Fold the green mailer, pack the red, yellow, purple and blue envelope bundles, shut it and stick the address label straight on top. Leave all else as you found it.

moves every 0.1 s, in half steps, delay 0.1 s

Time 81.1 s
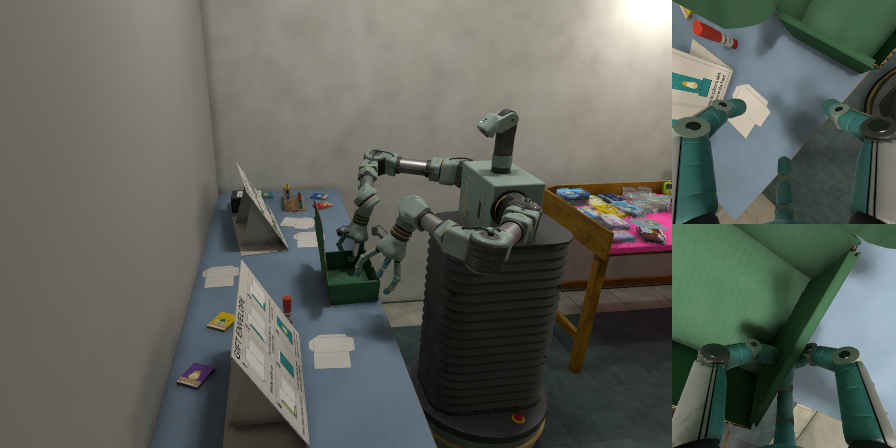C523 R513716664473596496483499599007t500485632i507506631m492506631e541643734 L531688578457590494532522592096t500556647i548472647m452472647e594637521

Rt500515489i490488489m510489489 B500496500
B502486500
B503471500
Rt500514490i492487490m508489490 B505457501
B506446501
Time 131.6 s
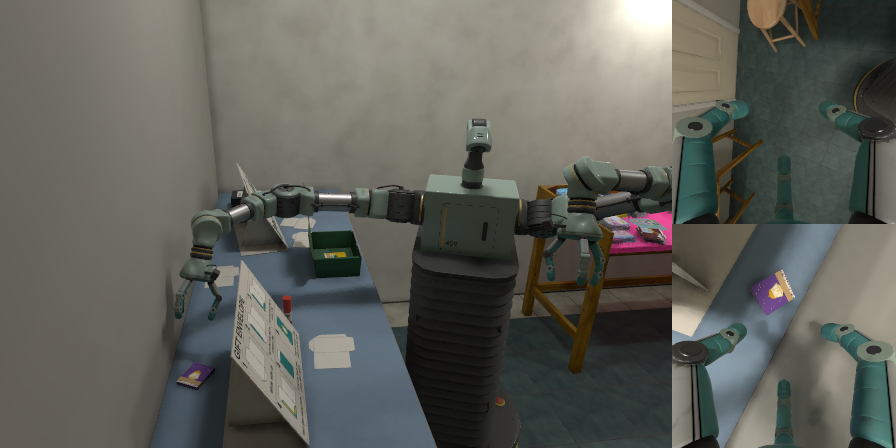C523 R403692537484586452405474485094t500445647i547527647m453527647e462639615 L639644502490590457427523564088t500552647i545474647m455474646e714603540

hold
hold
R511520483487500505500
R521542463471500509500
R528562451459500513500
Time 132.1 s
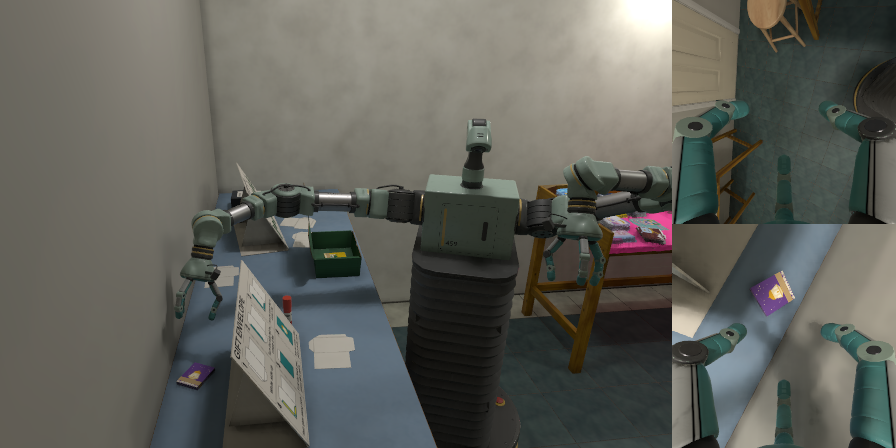C523 R403692536483585451405473486094t500445647i547527647m453527647e462639616 L639644502490590457427523564088t500552647i545474647m455474646e714603540

R530562450455500513500
R529560448458502514500
R524556448461502512500
R518550445469502510500
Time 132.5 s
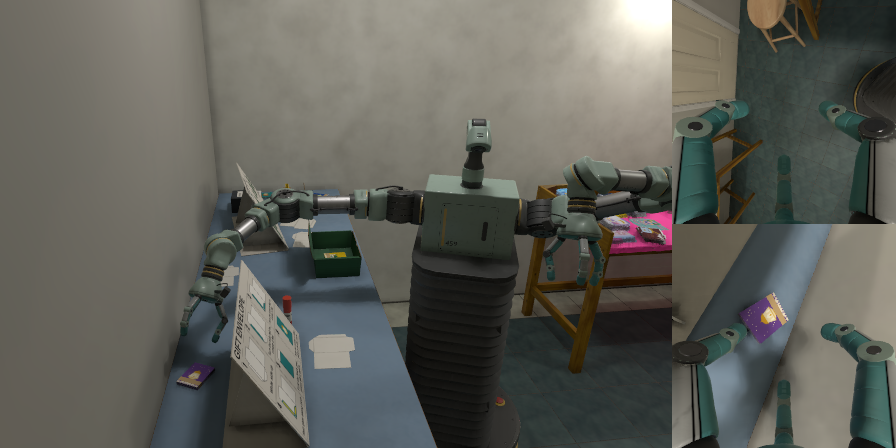C523 R407703527477570432407464493094t500445647i547527647m453527647e461647622 L639644502490590457427523564088t500552647i545474647m455474646e714603540

R511544446479500507500
R506540453487500505500
R506538465
R503536476495500503500
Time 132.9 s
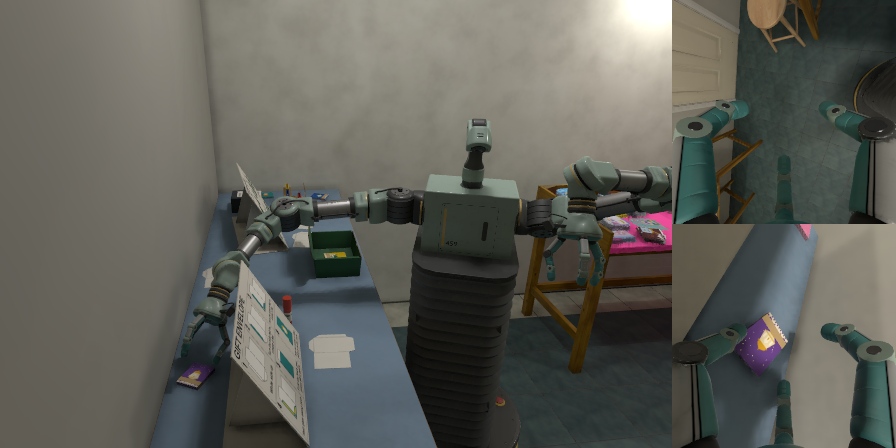C523 R409712517474558423409459499094t500445647i547527647m453527647e462653617 L639644502490590457427523564088t500552647i545474647m455474646e714603540

R501532486t500504500i497498500m504498500
R501522493i496498500m505497500
R501510497t500510499i487493499m513493499
R499500498t500504500i496498500m504497500
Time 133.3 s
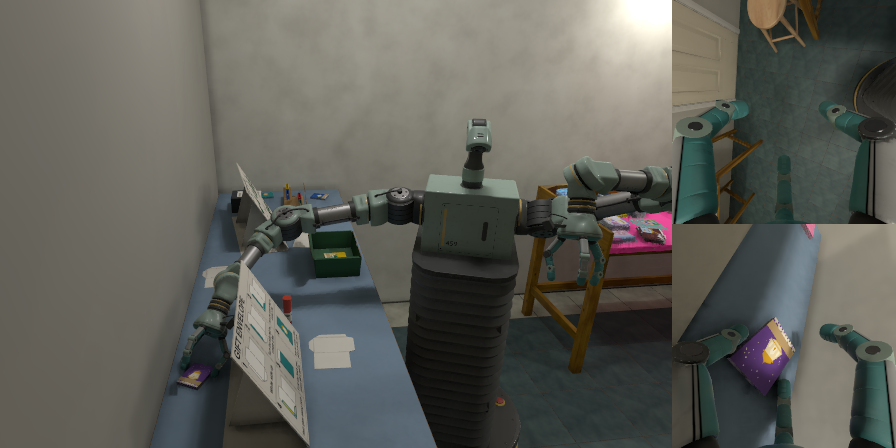C523 R409718513474557422409458500088t500448647i545526647m455526647e463658613 L639644502490590457427523564088t500552647i545474647m455474646e714603540

Rt500507499i496498500m504497499e502510492
R501498497t500505499i496498496m504498496
Rt500508495i492495491m505497494
Rt500505500i494496500m508495500
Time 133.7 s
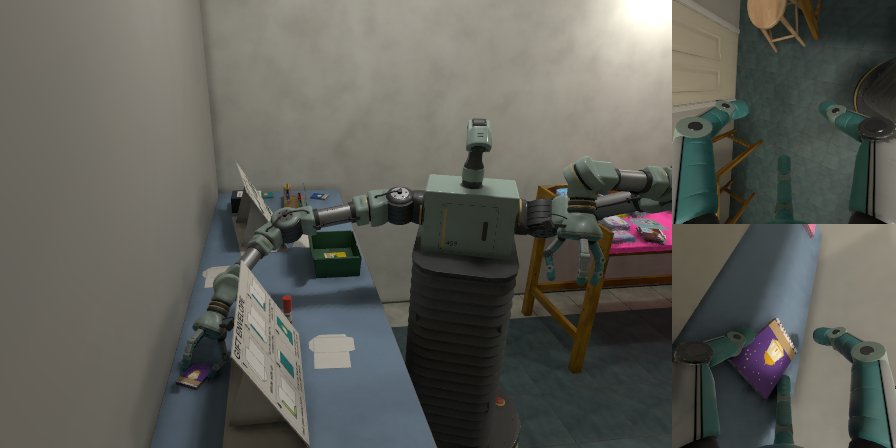C523 R409719513474556422409458500073t500455646i538522646m462522645e463659612 L639644502490590457427523564088t500552647i545474647m455474646e714603540

R502494499t500513499i487492500m517488498
R502494499t500521497i479488497m527482493
R502492499t500523494i478488493m526480490
R502476508t500525493i485492492m522477486
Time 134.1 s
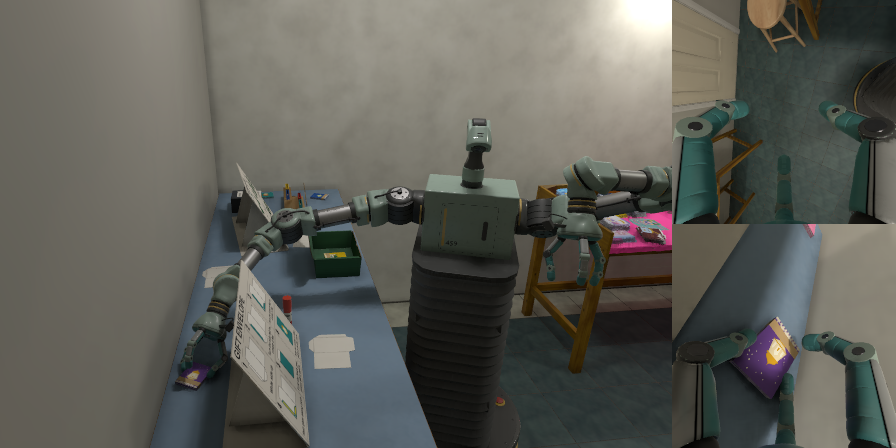C523 R409719513474556422409458500057t500457646i523513643m469525645e463659611 L639644502490590457427523564088t500552647i545474647m455474646e714603540

R505458518502500499500i495497497m515474488
R503442535504500498500t500523494i501501501m511473490
R504440548506500499500t500510494i499500490m511491482
R501436561511500496500t500489498i516509496m488511498
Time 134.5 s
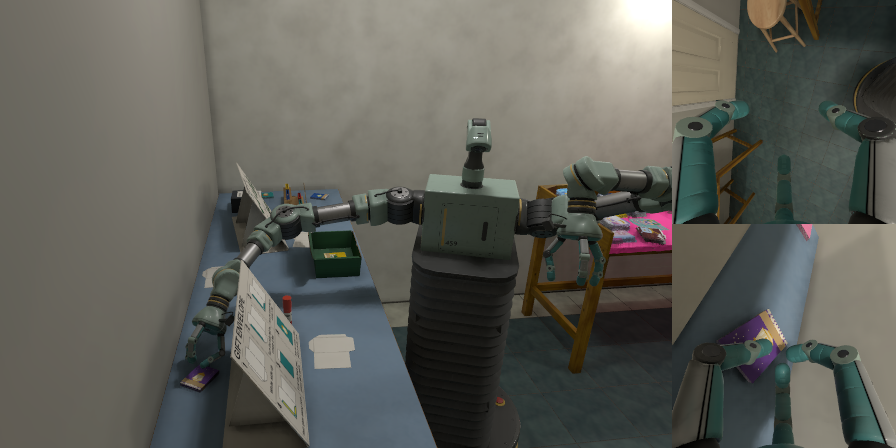C523 R409714515474557422409459500016t500479640i510506637m486503634e462655615 L639644502490590457427523564088t500552647i545474647m455474646e714603540

R503508489498500501500t500490493m486513502
hold
Rt500498496
Rt500499499
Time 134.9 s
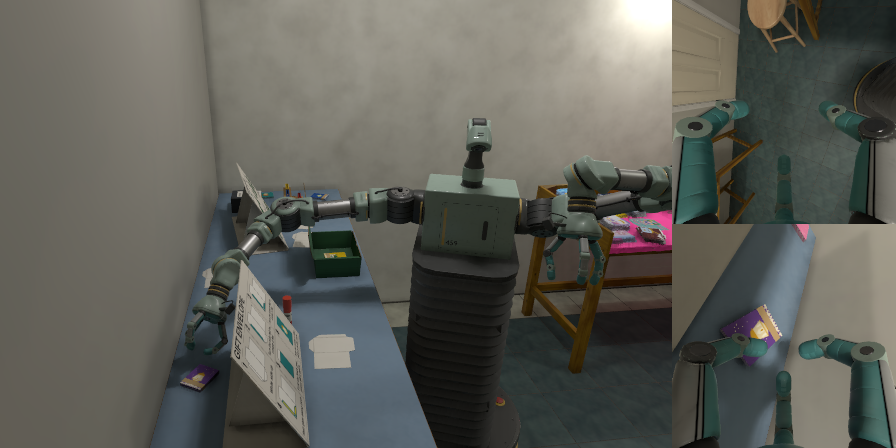C523 R409711516475558423409459499040t500471634i524514633m476513632e462654616 L640644502490590457427523564088t500552647i545474647m455474646e715603540

hold
Rt500496503i506504506m493504506
Rt500491510i513507514m487508514
Rt500477513i515509511m485509511
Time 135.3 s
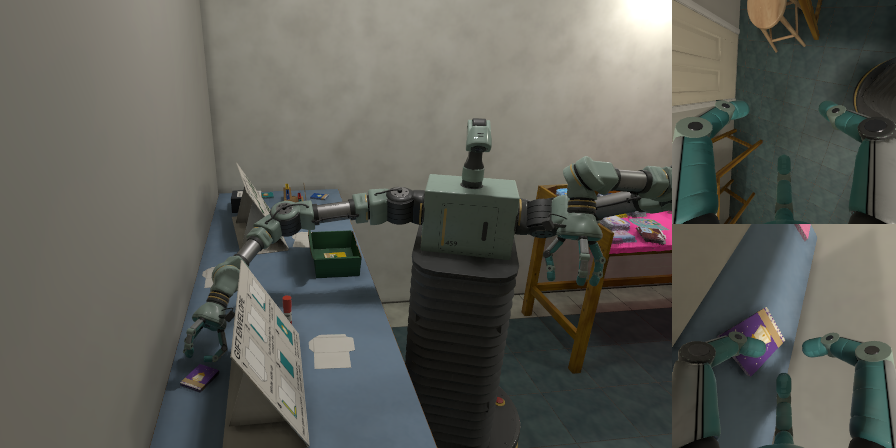C523 R409713516474557422409458500046t500469633i527516634m473515634e462655616 L639644502490590457427523564088t500552647i545474647m455474646e714603540

Rt500478510i516509507m484510507
R503496501t500485504m489506502
hold
hold
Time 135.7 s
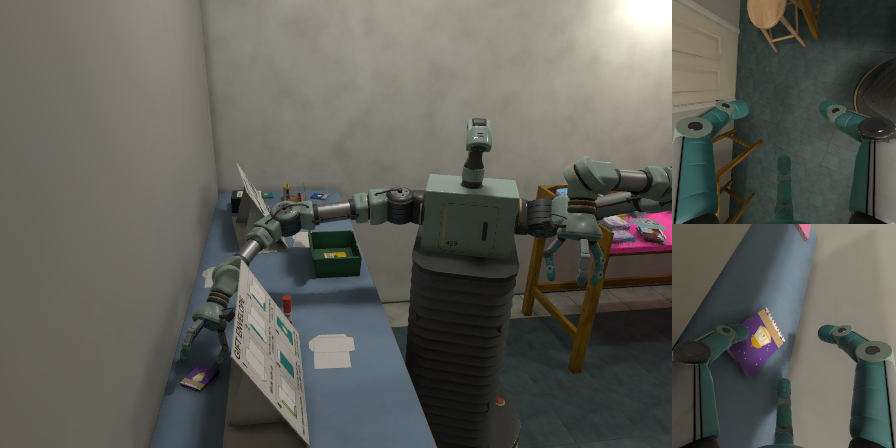C523 R409713515474557422409459500091t500445647i546526647m454527646e462655615 L639644502490590457427523564088t500552647i545474647m455474646e714603540

hold
hold
hold
R515500490498498501500
R525504479496496502500
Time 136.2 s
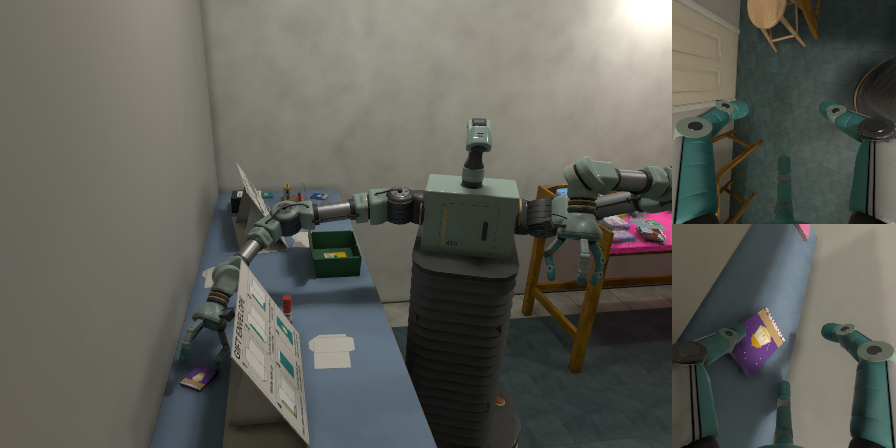C523 R409713515474557422409458500095t500444647i548528647m452528646e462655616 L639644502490590457427523564088t500552647i545474647m455474646e714603540

R527514478496496500500
R517520489
R508526498498498501500
R504524503
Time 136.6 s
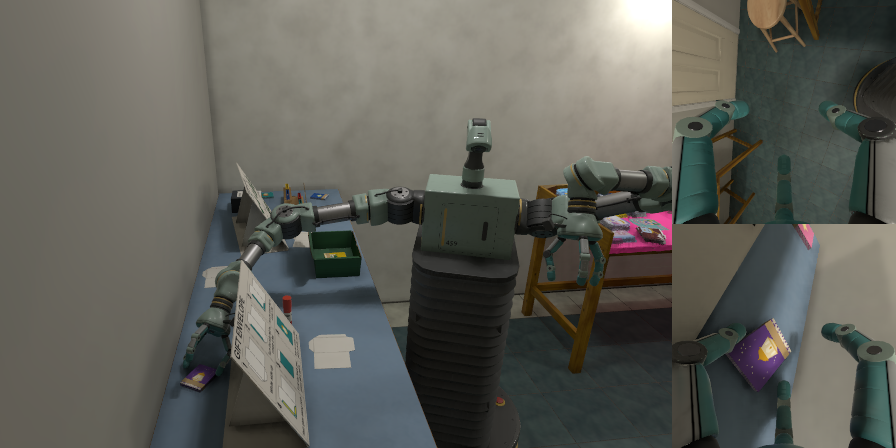C523 R412716512475556421409458499095t500444647i548528647m452528646e462656614 L640644502490590457427523564088t500552647i545474647m455474646e714603540

R502518504
hold
hold
hold
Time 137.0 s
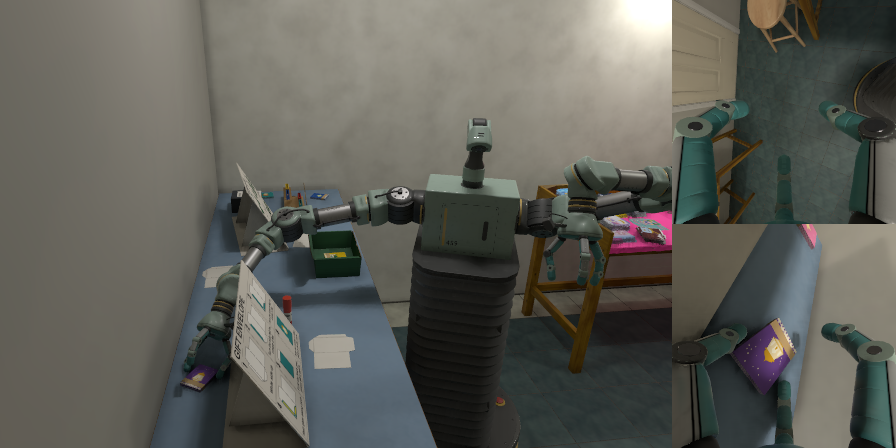C523 R412718512476555420409458499095t500445647i548528647m452528646e463659614 L640644502490590457427523564088t500552647i545474647m455474646e714603540

hold
Rt500503500i497498500m503497500
R501506502t500505500i494496500m507495500
Rt500515499i482490498m518489498
Rt500524496i471484493m529483493e501514497
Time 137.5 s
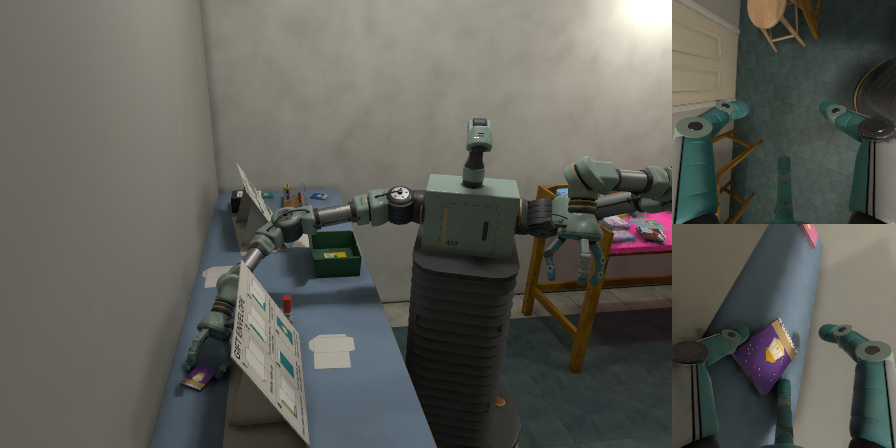C523 R413718512476555420409459499085t500449646i544525647m457525646e463659614 L640644502490590457427523564088t500552647i545474647m455474646e714603540

R498502501t500528494i469482490m531482490
R501500502t500527491i477487491m526480489
R501498502i489493495m520475489
R501498502t500519493i502501502m511473492
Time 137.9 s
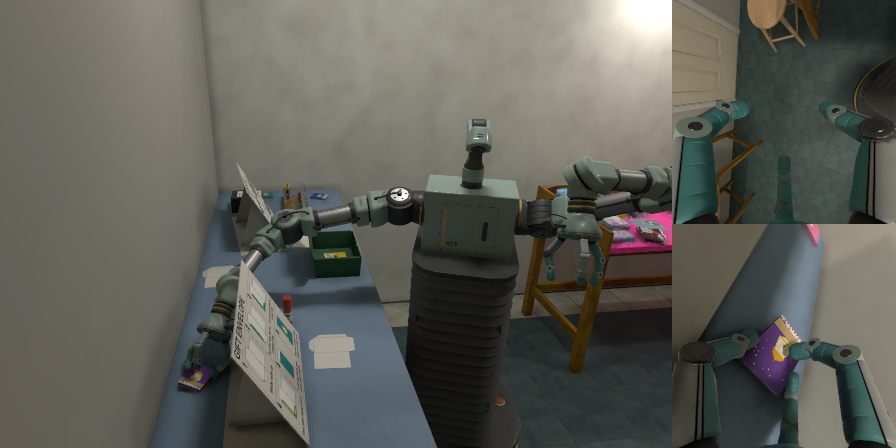C523 R412719512476555420409458498046t500460645i511507637m474529644e463661614 L639644502490590457427523564088t500552647i545474647m455474646e714603540

R502498499t500516494i507504504m508472493
R503500501t500515495i508505504m506473494
Rt500514497i506504503m506476495
R503498501t500513497i505503502m508478495
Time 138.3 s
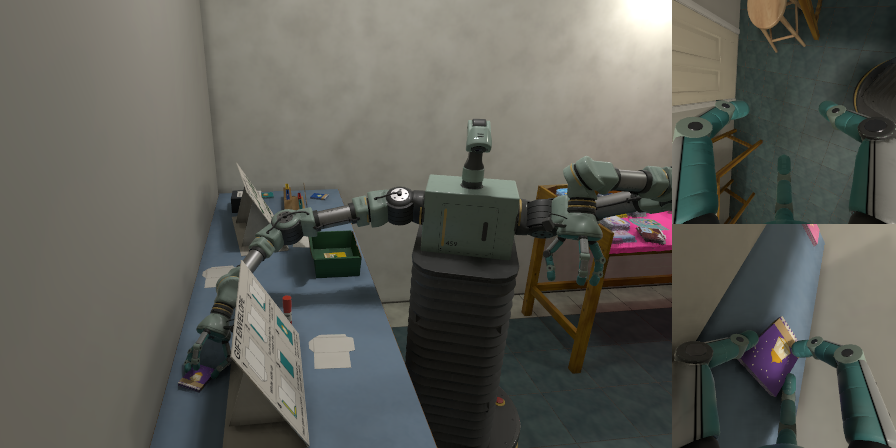C523 R412720512475555420409458499052t500459644i517510641m467526645e463661614 L639644502490590457427523564088t500552647i545474647m455474646e714603540

R504488503t500512497i504502501m510480495
R505476504
R505464504t500518495i494497497m520476491
R502462508t500523493i489493495m525475488
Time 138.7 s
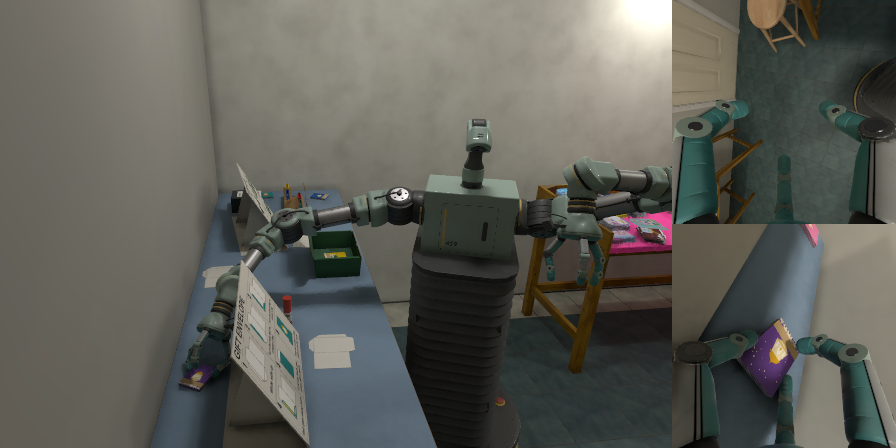C523 R412718512476556421409458498057t500458644i521512642m464524645e463660614 L639644502490590457427523564088t500552647i545474647m455474646e714603540

R503470505i489494495m525474488
Rt500520494i498498499m520476490
Rt500518495i505503503m515476492
R503496501t500516496i508505504m513478493
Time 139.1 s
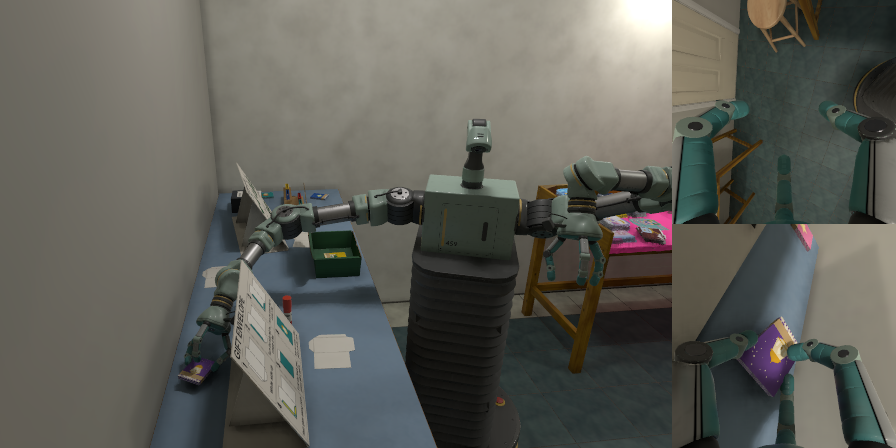C523 R412714513475555420409458499048t500458644i512507638m467524645e462658616 L640644502490590457427523564088t500552647i545474647m455474646e714603540

Rt500514497i508505504m511479495
R503494505t500513497i506504502m509480495
R500484525502500499500t500513497
R497472545504500498500t500517496i499499499m513480494
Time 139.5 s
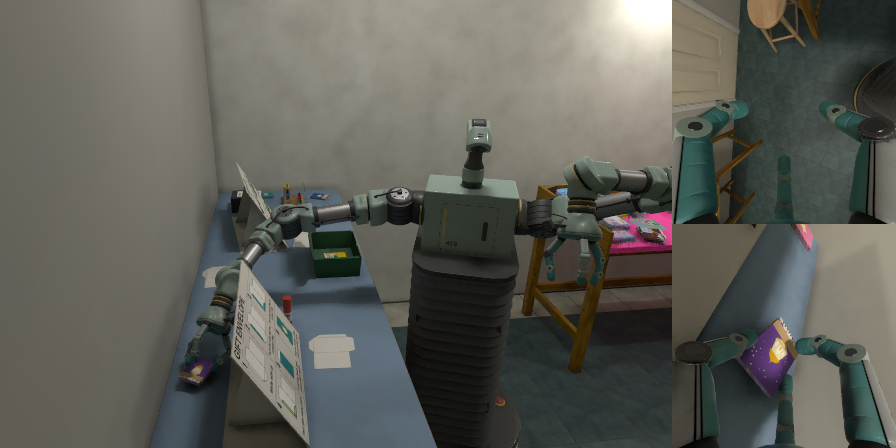C523 R412714513476555420409458498057t500458645i521512642m464523645e462657616 L639644502490590457427523564088t500552647i545474647m455474646e714603540

R495462562506500499500t500524493i489494495m523475489
R495456566508500498500i488493494m525475487
R490446565513502495500t500524492i491495496
R484434563521504493500t500520494i501500501m520475490
